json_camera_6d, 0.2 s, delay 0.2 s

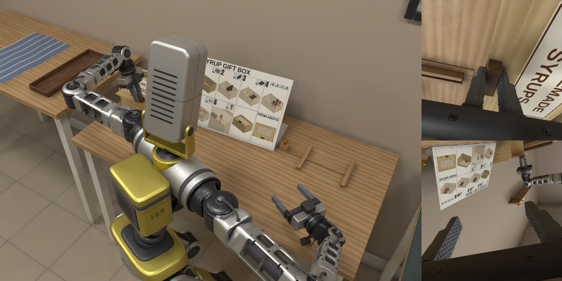R 249 172 1284, -47 -57 68, -88 32 -35, 90. L -316 -188 1735, 23 80 55, 51 -58 63, 17. Base. Camera 1150, 0 -74 -67
{"right": {"position": [0.249, 0.172, 1.284], "rotation": [0.020, 0.761, 0.648, -0.884, 0.316, -0.345], "gripper": 0.090}, "left": {"position": [-0.316, -0.188, 1.735], "rotation": [-0.829, -0.138, 0.543, 0.511, -0.584, 0.631], "gripper": 0.017}, "base": [0.000, 0.000, 0.000]}

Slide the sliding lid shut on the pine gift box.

{"right": {"position": [0.249, 0.172, 1.284], "rotation": [0.020, 0.762, 0.648, -0.884, 0.316, -0.345], "gripper": 0.090}, "left": {"position": [-0.307, -0.198, 1.747], "rotation": [-0.828, -0.139, 0.543, 0.511, -0.583, 0.631], "gripper": 0.000}, "base": [0.000, 0.000, 0.000]}
